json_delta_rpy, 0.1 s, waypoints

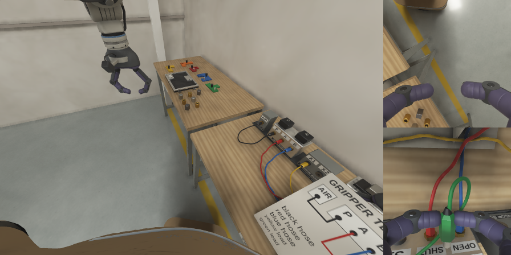R 258 -493 961, 18 3 -98, 85 49 17, 10, tips 0 -13 127, 0 13 130. L 462 272 1201, 0 0 -100, -12 99 0, 28, tips 0 23 130, 0 -22 131. Base. Camera 95 10 1453, 68 11 -73, 15 -99 0

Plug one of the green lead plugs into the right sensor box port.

{"right": {"position": {"x": 87.4, "y": 35.2, "z": -22.9}, "rotation": {"roll": 3.0, "pitch": -2.5, "yaw": -0.1}, "grip": 0.00, "thumb": {"thumb_x": 0.0, "thumb_y": 16.2, "thumb_z": -12.1}, "index": {"index_x": 0.0, "index_y": -26.8, "index_z": -18.8}}, "left": {"position": {"x": -0.1, "y": -0.1, "z": 0.1}, "rotation": {"roll": -0.4, "pitch": 0.0, "yaw": 0.2}, "thumb": {"thumb_x": 0.0, "thumb_y": 0.1, "thumb_z": 0.0}, "index": {"index_x": 0.0, "index_y": 1.0, "index_z": -0.2}}}
